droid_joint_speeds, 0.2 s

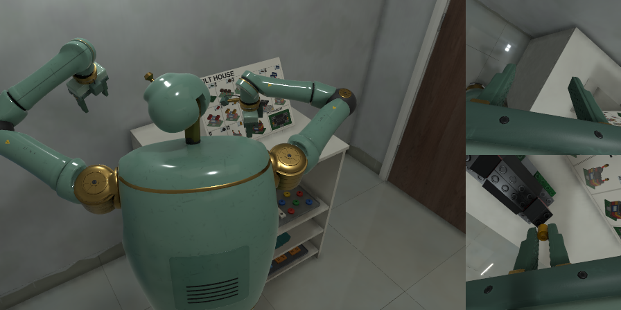R joints 127 55 -92 126 -123 116 -50, 483 -230 154, 16 -7 -98, 98 -13 17, 15. L joints 137 58 -75 116 147 -132 150, 508 268 318, 43 0 -90, 61 -74 29, 73. Torso joints 145. Base. Camera -614 73 926, 77 -17 -61, -21 -98 2

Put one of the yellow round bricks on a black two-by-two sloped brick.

[-0.04, -0.19, -0.04, -0.11, -0.09, -0.01, 0.10, 1.00, -0.01, 0.00, 0.00, 0.00, -0.01, 0.00, -0.01, 0.34, 0.000, 0.000, 0.000, 0.00]
